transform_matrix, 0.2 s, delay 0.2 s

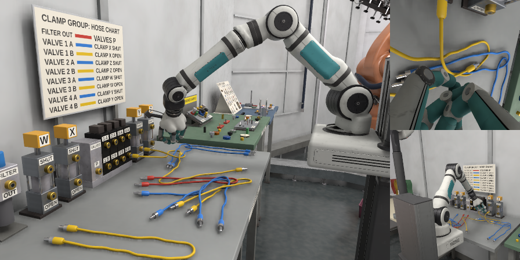R 680 128 93, 28 -43 -86, -65 -74 16, 6, tips 0 -12 142, -20 7 93, 12 16 146, -1 1 144, 12 4 124. Base. Camera 123 1132 393, 40 -89 -22, -91 -42 1
matrix: 0.705 -0.651 0.281 0.680 -0.512 -0.742 -0.432 0.128 0.490 0.161 -0.857 0.093; gripper: 0.006; thumb: 0.000 -0.012 0.142; index: -0.020 0.007 0.093; middle: 0.012 0.016 0.146; ring: -0.001 0.001 0.144; little: 0.012 0.004 0.124
base: 0.000 0.000 0.000

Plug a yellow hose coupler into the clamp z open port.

gripper: 0.015; thumb: 0.000 -0.014 0.145; index: -0.020 0.007 0.094; middle: 0.016 0.021 0.146; ring: -0.005 0.007 0.146; little: 0.013 0.004 0.124
